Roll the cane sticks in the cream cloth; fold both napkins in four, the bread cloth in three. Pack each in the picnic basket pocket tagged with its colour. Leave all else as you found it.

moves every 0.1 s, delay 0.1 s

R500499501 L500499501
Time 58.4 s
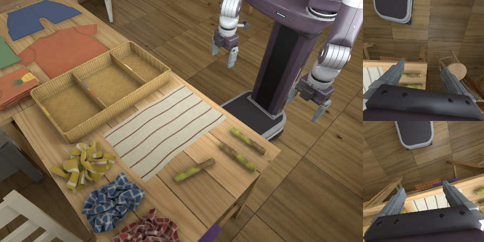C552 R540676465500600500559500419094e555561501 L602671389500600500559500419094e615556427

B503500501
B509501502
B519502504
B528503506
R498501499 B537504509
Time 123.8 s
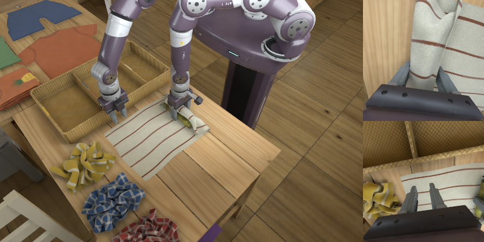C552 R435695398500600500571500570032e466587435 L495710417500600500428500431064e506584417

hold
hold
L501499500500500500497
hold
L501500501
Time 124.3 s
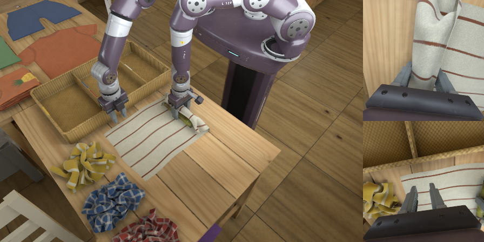C552 R435695398500600500571500570032e466587435 L495710417500600500428500431056e506584418

hold
hold
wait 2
L501499500500500500505
hold
hold
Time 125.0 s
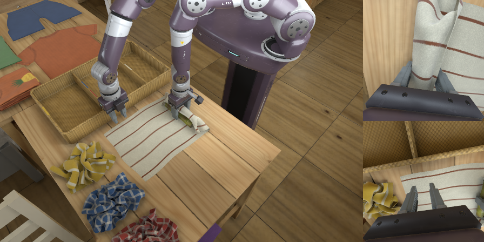C552 R435695398500600500571500570032e466587435 L495710417500600500428500431060e506584418

hold
L501499500499500501507
L501498500
L501497501500500500503
L501493501
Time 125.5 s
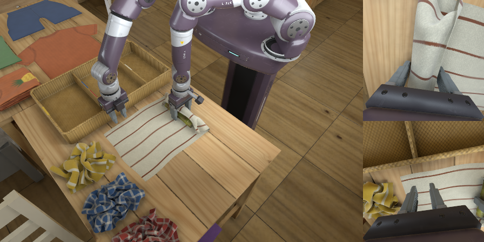C552 R435695398500600500571500570032e466587435 L495710417500600500428500431068e506583418

L501487500
L501481500
L501477500
L500476497
L499476492500500500494
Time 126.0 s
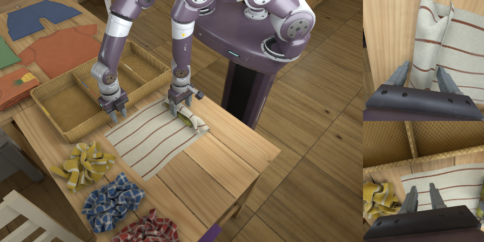C552 R435695398500600500571500570032e466587435 L495702417500600500428500431071e509576418

L497480484
L494486475500500499492
L490491465
R501500499 L487495458499500500492
R500501498 L485500455
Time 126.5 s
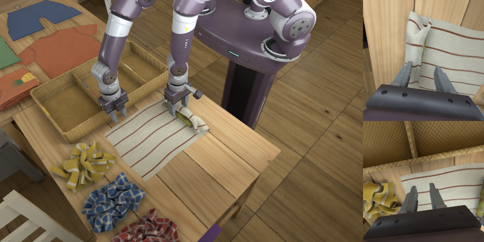C552 R435695398500600500571500570032e466587435 L492693406500600501428501431057e512569410

R499502497500500501503 L482503455499499500494
R499504495 L479506456
R499505494500501500494 L476508456499500500494
R497506493 L475509457
R497506493 L476510458499500501495
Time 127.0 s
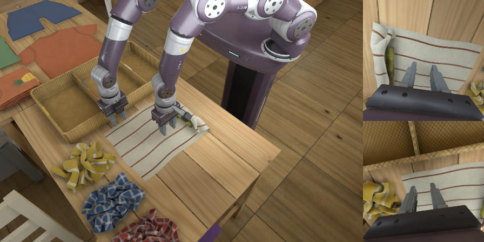C552 R434697396500600500572500570029e466590434 L482695382501600500428501430037e512576395

R497507493 L475511459
R498507493 L475511460499500501496
R498506493 L477509464
R498504494500500501503 L481507471
R499503497 L486505479
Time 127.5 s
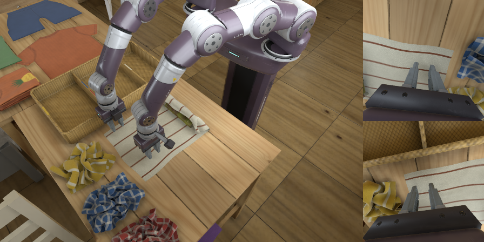C552 R432701392500600500572500569028e465597432 L469701361501600500428501431028e511593384

R500501499499500500495 L492503487
R500499500 L497501495
L499500499500500501503
L501500501500500500500
L501500501500500500497
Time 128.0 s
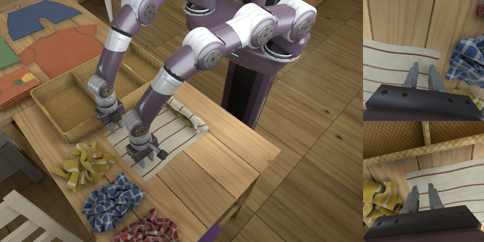C552 R432702391500600500572500569026e465599431 L465703354500600500428500431029e511601382

hold
hold
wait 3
L501498501
hold
hold
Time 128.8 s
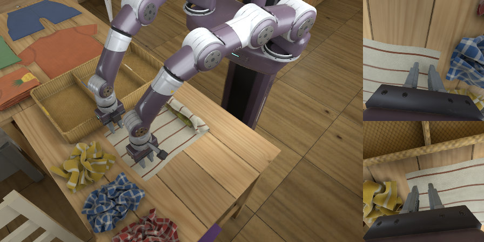C552 R431702391500600500572500569026e465599431 L465703354500600500428500431026e511601382

L502499501
B504500500
B514500500
B523500500
B523500500
B515500500
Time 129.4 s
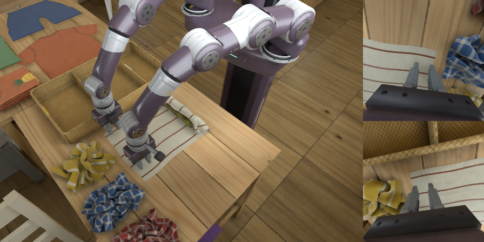C552 R428702387500600499572501569026e461599428 L462702351500600500428500431026e508601378

hold
hold
R504495503
hold
hold
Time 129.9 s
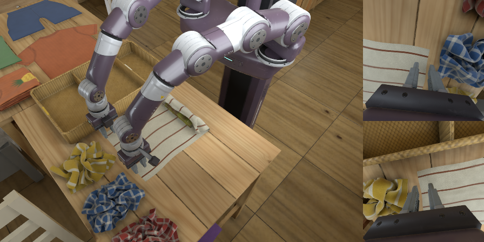C552 R426701385500600499572501569026e459598425 L459702349500600500428500431026e505600376

hold
hold
hold
hold
R501502501 L501502501
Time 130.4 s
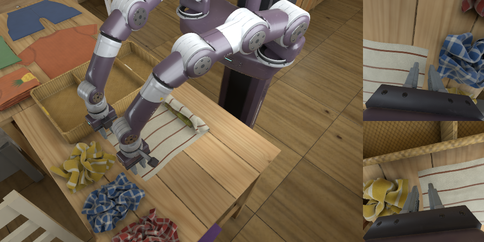C552 R425702384500600500572500569026e459599425 L459702348500600500428500431026e505601376

R500507500 L501507500
R500511500 L501511500
R500514501 L501512500
R501513501 L502512501
R501510501 L502510501
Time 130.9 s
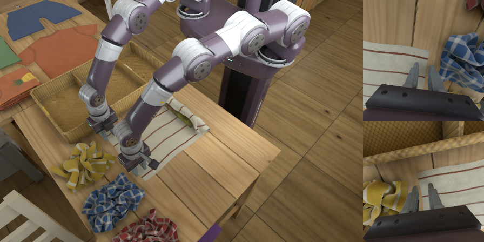C552 R425707384500600500572500569026e459603425 L459707348501600500428501431026e505605376

R501507500 L501507500
R500505501 L501505500
R501503501 L501503500
R501501501 L501501501
hold
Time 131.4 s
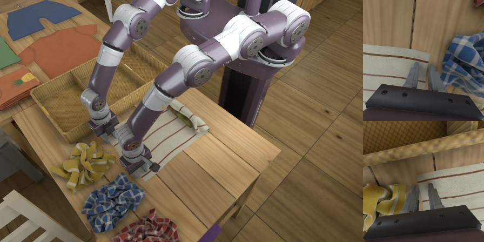C552 R425711384500600500572500569026e458607425 L459711348500600500428500431026e505609376

R501501501
hold
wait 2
R502501502500500500493 L502501501500500500493
L502501502
R503501502500500500495 L503501502500500500496
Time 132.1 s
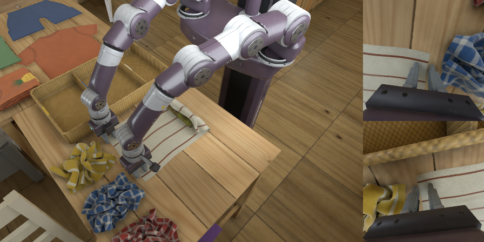C552 R425711385500600500572500569019e458607425 L459711348500600500428500431019e505610376

R503501503 L503501503
R503501503500500500496 L503501503500500500495
R503501503 L504501503
R503501503500500500497 L503501502500500500497
R504501503 L503501503
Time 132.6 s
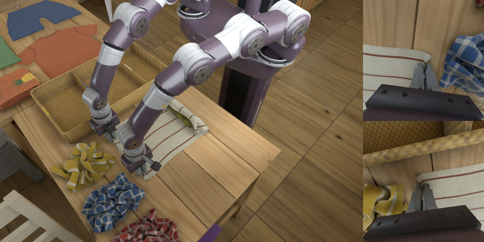C552 R426711385500600500572500569010e459607425 L460711349500600500428500431010e505608376

R503501503500500500495 L503501502500500500495
R503501503 L504501503
R503501503
R503501503 L503501502
R503501503 L503501502
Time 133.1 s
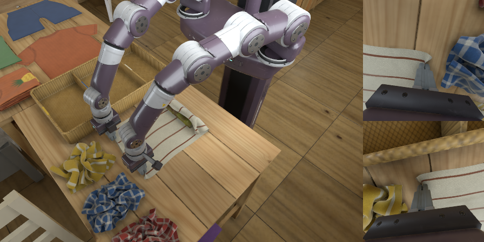C552 R426711386500600499572501569002e459605425 L461711350500600500428500431002e505607376

hold
hold
hold
R502499502 L502498502
R503495502 L503495502
R503489503 L503489503
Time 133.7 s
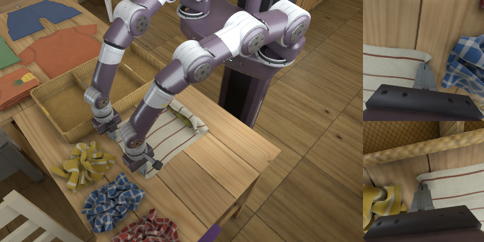C552 R427711386500600500572500569002e459605425 L461711350500600500428500431002e505606376

R504483503 L504484504
R506478505 L506479506
R508474507501499500500 L508475507500499500500
R510471508 L510471508
R511469508 L510469509
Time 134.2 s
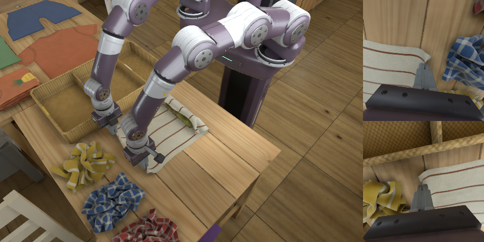C552 R429702388500600500572501570002e460594426 L463702352500600500428500430002e506595377

R511468509 L511469510
R512469510 L512469510
R513469511 L513469511
R514470512 L514470512
R516471514 L515472514
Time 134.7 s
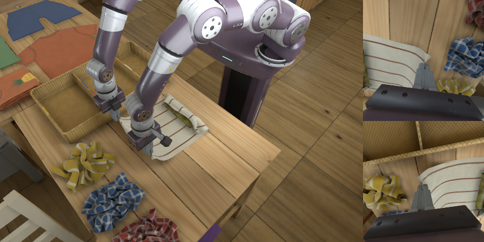C552 R435686393499600500572501570002e464577430 L469686357499600500429499430002e509576380

R517472515 L516472515
R517473516 L518473515
R517473516501500499500 L519474515
R518474516 L519475516501500499500
R520475517501500498500 L519475517
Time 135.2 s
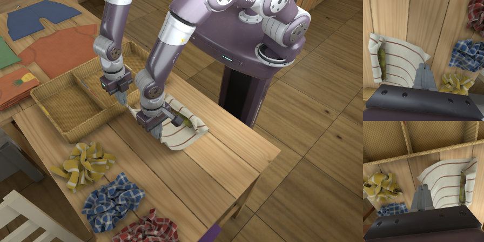C552 R443671401500600500572501570002e471561437 L477672365499600500429499430002e516560386

R521477518502500498500 L520477519502500498500
R522478519503500498500 L521478520503500497500
R523479520503500497500 L522480520503500497500
R523481520503500496500 L524481520503500497500
R524483521504500496500 L524482520503500496500
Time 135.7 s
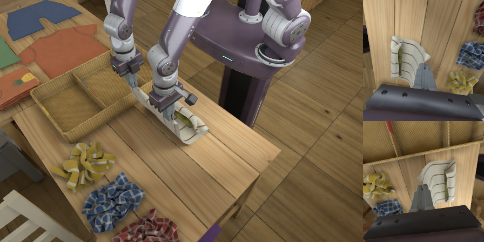C552 R453659411502600502572497570002e479549446 L488660375502600503429503430002e525548392

R525484522504500496500 L524484521504500495500
R525488523505500495500 L525487522505500495500
R526491523506500494500 L526491523506501494500
R527495523506500493500 L527495524507500493500
R528499524507500492500 L528499525507500492500
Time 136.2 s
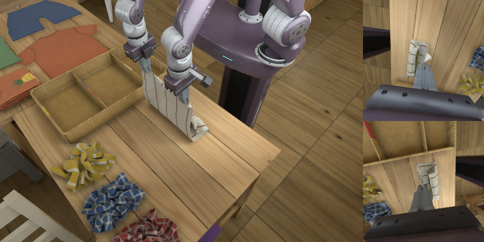C552 R466652423510599510571486569002e486542453 L500653386509599510429514431002e532540398

R527502524508499492500 L526502524507500492500
R526505523508500492500 L525505523508500492500
R525510522508500491500 L525509522508500492500
R524513522508500491500 L524512522508500491500
R523514521508500492500 L523514521508500491500
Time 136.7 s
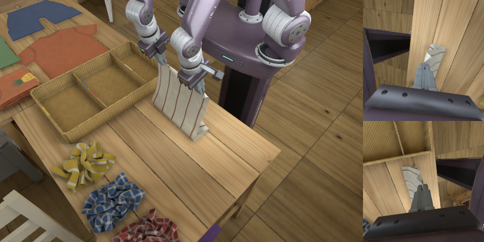C552 R479655435523595523568467566002e487542453 L514655399523595523432532434002e532541399

R521514518507500492500 L521515519508500493500
R520515517506500493500 L520515517507500494500
R519516516506500493500 L519516516506500494500
R518516516506500494500 L518516516506500494500
R517515516505500494500 L518516516506500494500
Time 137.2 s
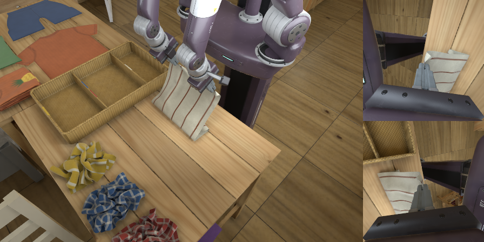C552 R490663445536586535562450560002e484549446 L524663409535587535438550440002e525548397

R517515516505500494500 L517516515505500494500
R516516514504500495500 L516516514505500495500
R514517513504500496500 L514516513504500496500
R513517511503501497500 L514517512503500497500
R512517510502501498500 L512517510502500498500
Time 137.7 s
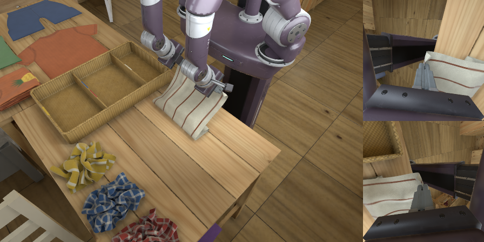C552 R498672453544579543556438555002e480559439 L532673416544579543443561445002e517559395

R511517510501500498500 L511517509502500499500
R511517510501500498500 L511518510502500499500
R510517509501500499500 L510518510501499499500
R510517508501500499500 L511517509501499499500
R509517509501500499500 L510516508501500499500
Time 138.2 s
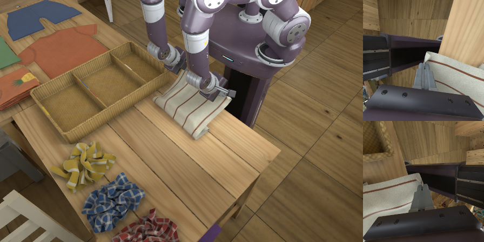C552 R504682458547575546554434552002e479569434 L538683422547576546446566447002e512570395

R509516508 L509515507e490519500
R508515507500500500500 L508515506
R507514506 L506515506
R506514506 L505515506500500500500
R506514505 L506514506
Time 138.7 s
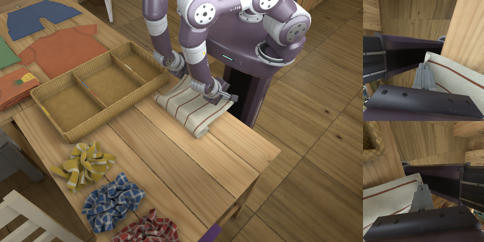C552 R508691462548574547553433551002e479579431 L542691425548574546447567448002e507580396

R505514505 L505513504
R505512504 L505512504
R504509504 L505510504
R503506503 L504507503
R502504502 L503504502
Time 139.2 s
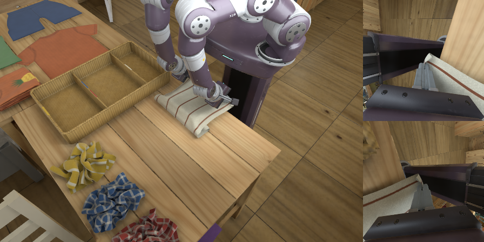C552 R510698464548574547553433552002e479586429 L545698428548574547447567448002e506588397

hold
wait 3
R501500501
L500500500
hold
hold
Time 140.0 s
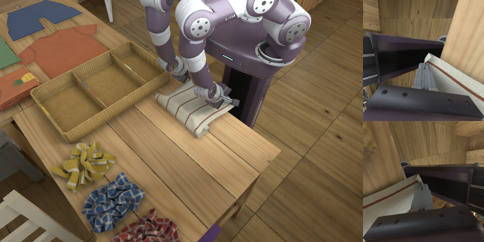C552 R511699464548574547554433552002e479588429 L545700428548574547447567448002e506589398

L501500500
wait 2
R499502499499500501500 L499502499499500502500
R497505497497500503500 L497505497497500504500
R495508495494500506500 L495508496494499506500
R494511494492500508500 L494510494492500508500
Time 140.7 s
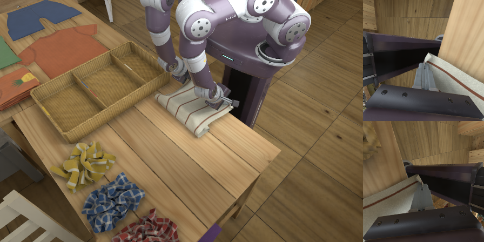C552 R510701463546577544555436554002e479588430 L544702427545577544444563446002e506589397

R493512493492500509500 L493511493492500509500
R493511493492500509500 L493510493492500509500
R494509493492500508500 L493509494492500508500
R494508494493500507514 L495507495493500507514
R497505497496500505509 L497504497496500505509
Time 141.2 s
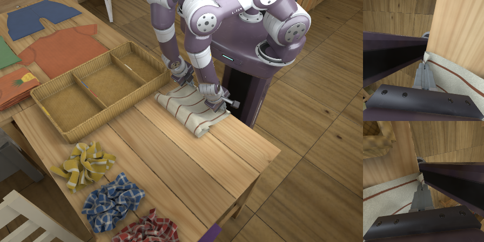C552 R506707459533589532564454562002e483587433 L540707423533589532437546438002e510588401

R499502499498500502507 L499501499498500502510
L500500500
hold
hold
R501498501500500500505 L501499500500500500505
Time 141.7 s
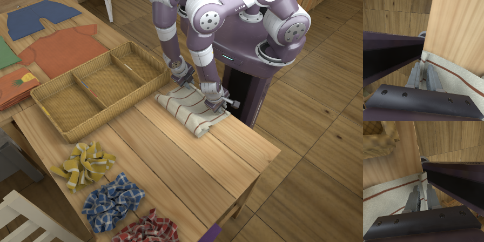C552 R505708459531590530565457563020e484587435 L540708423530590530435543437020e512587403

R501494501 L502495500
R501490502 L502490500
R500484502 L502484500
R500480502500500500505 L502480500500500500505
R500478502 L502478500
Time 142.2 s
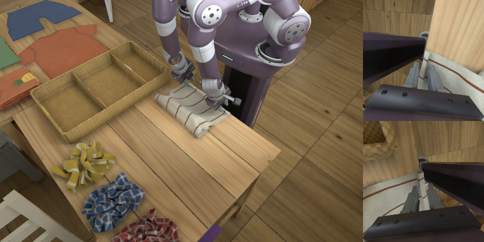C552 R505703459531590529565457563030e484583436 L540703422530590530435543437030e513583403

R501479502 L502478500
R501482502 L502482500
R501487502 L502487500
R501493502 L502493501
hold
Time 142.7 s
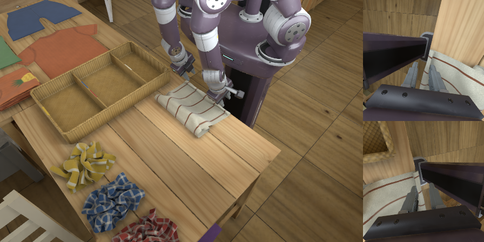C552 R505694460531590529565457563030e485573438 L541694422530591530435542437030e515573403

hold
hold
R500499497499499505503 L499499496495501502500
R498499493498498509512 L497497490490502503500
R497497489497498512500 L495494482489502504500
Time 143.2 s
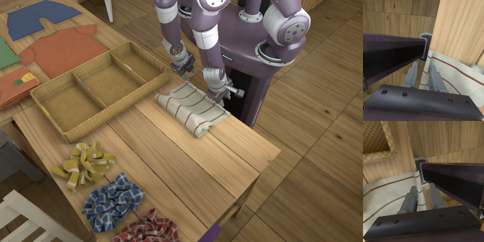C552 R505693459527592529566461564042e486572437 L540694421529592525434539435030e515572404

R495496484495499512512 L492493474489502506500
R492495478493500512500 L489492466491501507500
R491495475491500511511 L488490462493500508500
R491495473490500509500 L487490460494499509500
R491496474491501507507 L487491460494500510500
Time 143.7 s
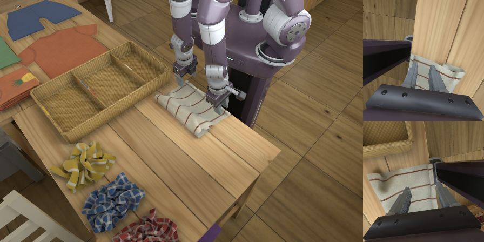C552 R501691449506598518571483568065e497566436 L535689405518598510430520432030e520565399

R492497474492501505500 L487492461495500509500
R493499473493501503504 L487494460497500507500
R495501472495500501500 L486496460497500505500
R495503470496500500503 L485497460497500504500
R495504470497500500500 L485497460498500503500
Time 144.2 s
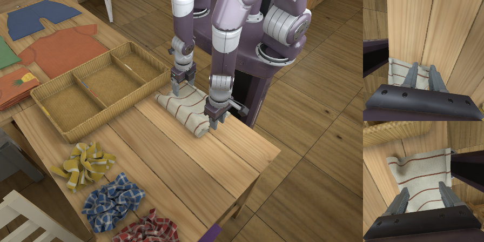C552 R498691434501600505573496569079e498564436 L528686383505600504428506431030e529560385

R495504471497500501500 L487498461498500502500
R496504473497500501500 L489498464498500502500
R497505477498500501505 L490498468498499502500
R498505484498500500500 L492498477498500502500
R499505490 L496499487498500501500
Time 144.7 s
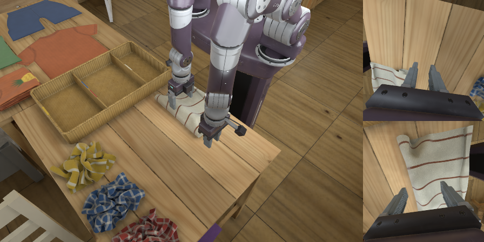C552 R495694419500600502573499569084e497567426 L522685364501600502429502430030e528559370

R499504494 L497499493
R499505496 L498499495
R500509497 L498499496499500500500
R500513499 L499499497
R500515501
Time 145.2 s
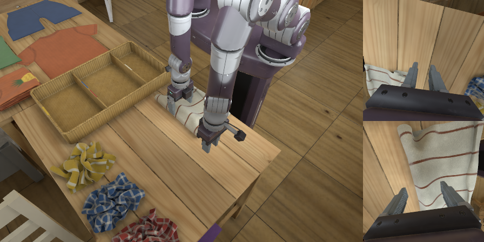C552 R495698416500600501573500569084e497571424 L521685360499600500428499430030e528559367

R500515501
R500514501
R500514501
R500513501
R500511501
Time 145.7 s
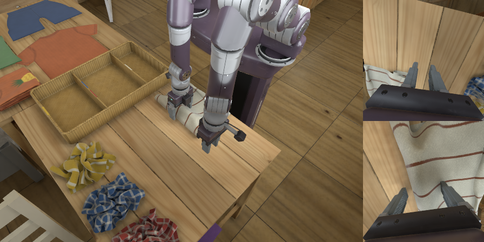C552 R495707416500600501573499569084e497580424 L521685360499600500429499430030e528559367

R500507501
R500504501
hold
hold
hold
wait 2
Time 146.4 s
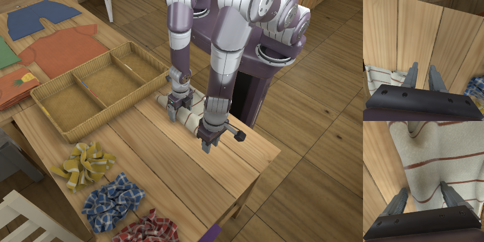C552 R495710416500600501573500569084e497583424 L521685360499600500429499430030e528559367

L500499502
hold
hold
hold
R501500501499500500496 L501499501500500500500
hold
